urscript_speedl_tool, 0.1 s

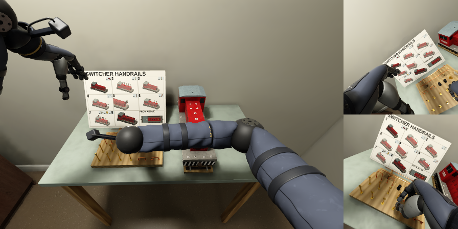R -174 482 345, -25 97 -1, -2 0 100, 0, tips 16 39 123, 17 55 124, 6 44 73, -10 40 65, -21 39 59. L -298 224 398, 0 100 0, 2 0 -100, 96, tips 15 12 123, 21 -106 124, 4 -106 125, -13 -107 122, -28 -104 102. Base. Camera 1377, 0 65 76, 100 0 0

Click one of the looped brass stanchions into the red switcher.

speedl(in_tool([0.002, 0.003, 0.009, -0.09, 0.00, -0.02]), a=5) # right
rq_move(233) # right
set_thumb([-0.003, -0.065, -0.002]) # right
set_index([-0.006, 0.063, -0.003]) # right
set_middle([0.000, 0.000, 0.000]) # right
set_ring([0.000, 0.000, 0.000]) # right
set_little([0.000, 0.000, 0.000]) # right
speedl(in_tool([0.000, 0.000, 0.000, 0.00, 0.00, 0.00]), a=5) # left
rq_move(0) # left
set_thumb([0.000, 0.000, 0.000]) # left
set_index([0.000, 0.000, 0.000]) # left
set_middle([0.000, 0.000, 0.000]) # left
set_ring([0.000, 0.000, 0.000]) # left
set_little([0.000, 0.000, 0.000]) # left
set_base([0.000, 0.000, 0.00])
